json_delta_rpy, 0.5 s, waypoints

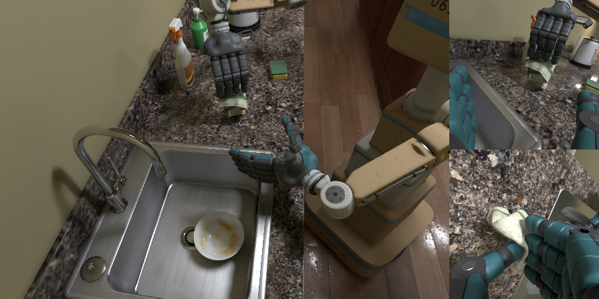R 531 -418 1009, 17 44 -88, 30 83 47, 1, tips 0 -15 178, 43 12 183, 14 12 183, -14 12 183, -43 12 183. L 593 -168 990, 0 -99 -11, -97 -2 23, 156, tips 0 97 180, 43 -93 183, 14 -93 183, -14 -93 183, -43 -93 183. Camera 974 258 1650, -32 -56 -77, -81 58 -8

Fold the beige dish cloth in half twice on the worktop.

{"right": {"position": {"x": 20.7, "y": 21.8, "z": 2.8}, "rotation": {"roll": 10.7, "pitch": -4.1, "yaw": -5.7}, "thumb": {"thumb_x": 0.0, "thumb_y": 14.2, "thumb_z": -6.2}, "index": {"index_x": 0.0, "index_y": -6.9, "index_z": -2.3}, "middle": {"middle_x": 0.0, "middle_y": -6.9, "middle_z": -2.3}, "ring": {"ring_x": 0.0, "ring_y": -6.9, "ring_z": -2.3}, "little": {"little_x": 0.0, "little_y": -6.9, "little_z": -2.3}}, "left": {"position": {"x": 0.1, "y": 0.0, "z": 0.0}}}
